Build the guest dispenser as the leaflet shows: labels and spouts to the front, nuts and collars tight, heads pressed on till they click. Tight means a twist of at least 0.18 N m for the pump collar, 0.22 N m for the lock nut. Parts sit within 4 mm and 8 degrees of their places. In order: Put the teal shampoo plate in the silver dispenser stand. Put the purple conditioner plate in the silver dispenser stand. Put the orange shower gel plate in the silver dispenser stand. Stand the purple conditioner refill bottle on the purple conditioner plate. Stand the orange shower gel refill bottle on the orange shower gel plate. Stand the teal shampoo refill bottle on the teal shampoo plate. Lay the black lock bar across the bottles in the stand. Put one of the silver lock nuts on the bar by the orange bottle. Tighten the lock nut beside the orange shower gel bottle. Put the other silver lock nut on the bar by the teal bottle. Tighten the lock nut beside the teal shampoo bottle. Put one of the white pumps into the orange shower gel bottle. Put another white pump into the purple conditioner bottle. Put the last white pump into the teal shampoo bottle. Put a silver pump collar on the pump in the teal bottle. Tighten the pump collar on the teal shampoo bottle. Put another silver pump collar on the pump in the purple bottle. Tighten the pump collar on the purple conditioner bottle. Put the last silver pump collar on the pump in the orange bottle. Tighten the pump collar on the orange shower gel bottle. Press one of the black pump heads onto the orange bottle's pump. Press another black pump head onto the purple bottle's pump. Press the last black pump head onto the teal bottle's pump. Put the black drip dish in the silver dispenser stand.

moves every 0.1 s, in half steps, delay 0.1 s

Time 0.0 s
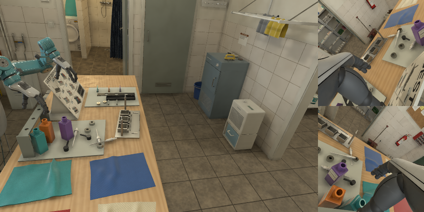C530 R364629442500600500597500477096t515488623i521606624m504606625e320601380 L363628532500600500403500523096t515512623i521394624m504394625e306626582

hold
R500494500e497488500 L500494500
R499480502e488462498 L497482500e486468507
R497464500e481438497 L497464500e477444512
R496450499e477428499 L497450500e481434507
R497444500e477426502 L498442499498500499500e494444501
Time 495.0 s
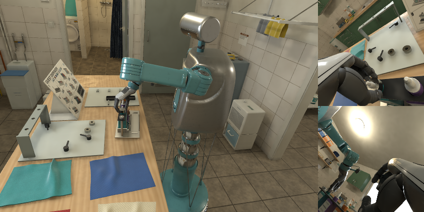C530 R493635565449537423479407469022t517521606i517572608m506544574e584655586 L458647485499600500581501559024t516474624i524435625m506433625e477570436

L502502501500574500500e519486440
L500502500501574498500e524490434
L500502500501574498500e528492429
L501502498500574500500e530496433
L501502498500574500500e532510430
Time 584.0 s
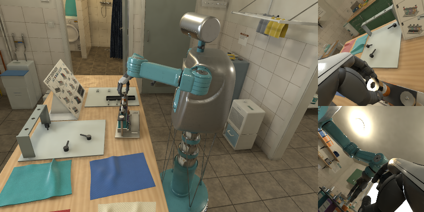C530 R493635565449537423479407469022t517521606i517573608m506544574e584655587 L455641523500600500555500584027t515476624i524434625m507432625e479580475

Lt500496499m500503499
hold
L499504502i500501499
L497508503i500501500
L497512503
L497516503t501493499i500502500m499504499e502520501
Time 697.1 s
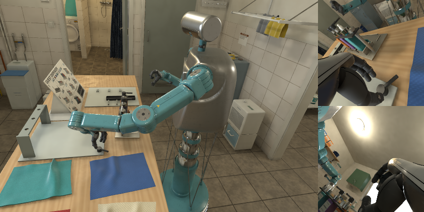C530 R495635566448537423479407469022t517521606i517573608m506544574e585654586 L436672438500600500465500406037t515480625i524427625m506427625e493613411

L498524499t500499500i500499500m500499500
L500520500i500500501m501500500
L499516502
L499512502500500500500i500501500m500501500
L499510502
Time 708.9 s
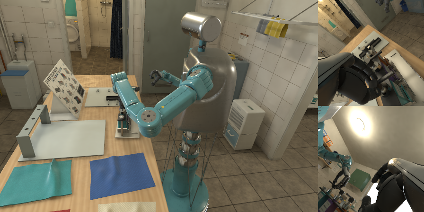C530 R495635566448537423479407469022t517521606i517572608m506544574e585655586 L458640485501600501522500402015t515469624i523438625m506439625e498610402

L500498500t500501500i500499500m500499500
Lt500501500i499499500
Lt500501500i499498500m500498500
Lt500501500i499498500m500498500
Lt500506500i500494500m500494500
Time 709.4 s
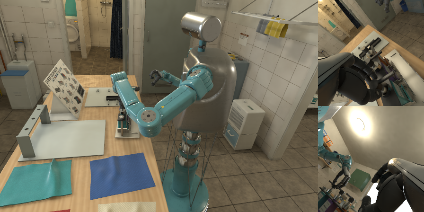C530 R495635566448537423479407469022t517521606i517572608m506544574e585655586 L458640485501600500522500402021t515472624i523435625m506436625e498610402

Lt500510500i500490500m500490500
Lt500507500i501492500m500492500
Li500497500m500496500
L501496498
L501486498i500501500
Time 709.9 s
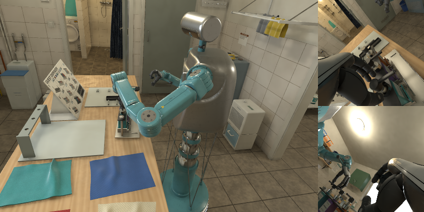C530 R495635566448537423479407469022t517521606i517572608m506544574e585655586 L458639485501600500522500402038t515479624i523426625m506427625e498610402

L503474500
L502462501
L502458494
L502462478
L508474457
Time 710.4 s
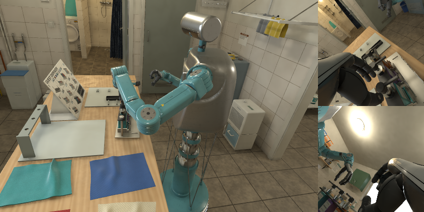C530 R495635566448537423479407469022t517521606i517573608m506544574e585655586 L458631483501600500522500402037t515480624i524427625m506427625e496607402

L514492431
L519504412
L522508401
L520514402
L517526408
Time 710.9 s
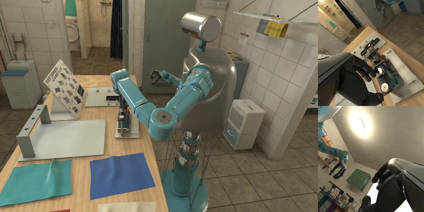C530 R495635566448537423479407469022t517521606i517573608m506544574e585655586 L463630463500600501522501402037t515480624i524427625m506427625e509602389

L514546421
L512572439
L510586456
L509584468
L508568475
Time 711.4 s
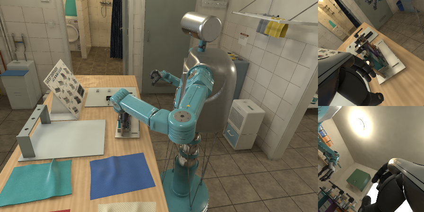C530 R495635566448537423479407469022t517521606i517573608m506544574e585655586 L466646446501600501522501402037t515480624i524427625m506427625e525595379

L506546484
L503524490
L501510496
hold
hold
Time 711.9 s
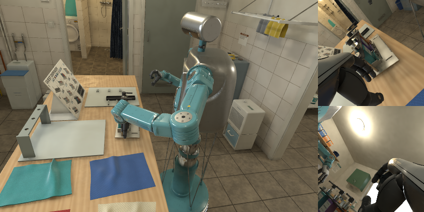C530 R495635566448537423479407469022t517521606i517573608m506544574e585655586 L467655443501600501522500402037t515480624i524427625m506427625e527596378

hold
Rt500500501i500501501m500500501
Rt501496508i499507509m499500510
Rt501486516i501519517m498512533
Rt501474516i502525515m498541547
Rt498472509i504524506m499554539
Rt498480502i504514500m500549519
Rt498491499m500529503
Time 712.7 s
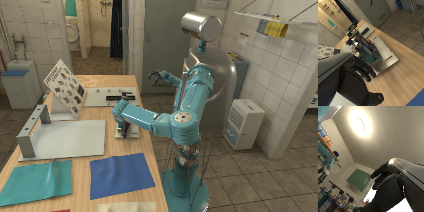C530 R495635566448537423479407469075t518497624i518599625m504576622e585655586 L467655443501600500522500402037t515480624i524427625m506427625e527596378

Rt499497499m500514500
hold
hold
hold
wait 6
R496500502503502497500t499502501i500498501m500498500
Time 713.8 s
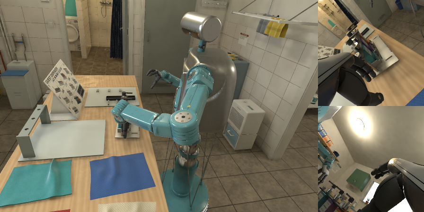C530 R495635566448537423479407469096t516488623i521606624m504606625e585655586 L467655443501600500522500402037t515480624i524427625m506427625e527596378

R493502505504506493500
R489502507507512485500
R485504508511516481500t500503501i500498501m500498500
R480504512514518477500t500505501m500499500
R477506515513520475500t500509502i500497501m500498500
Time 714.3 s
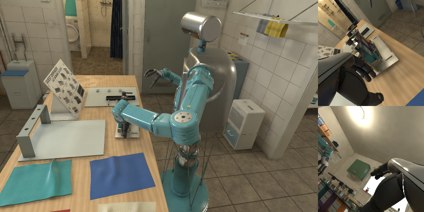C530 R492636567447548431466413466096t515491624i521602625m504604625e587654588 L467655443501600500522500402037t515480624i524427625m506427625e527596378

R476506514515520473500t500502500i501498500m500496500
R476506514515520473500t500502500m500498500
R477506515515522473500t500499499i500502499m500499500
R477506515515522473500t500502500i500502499m500495500
R478506513515522473500
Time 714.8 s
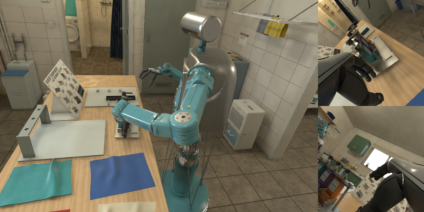C530 R486639572450570448439429464088t515496625i521597627m504601625e588650598 L467655443501600500522500402037t515480624i524427625m506427625e527596378

R477506515515520473500t500503500i500500499
R477506515515520473500t500501500i500503499m500501500
R477504515516522474500t500505501i500505499m500499500
R477504515516522474500t500503500i500505498m500495500
R474506515515522473500i500499498m500495500
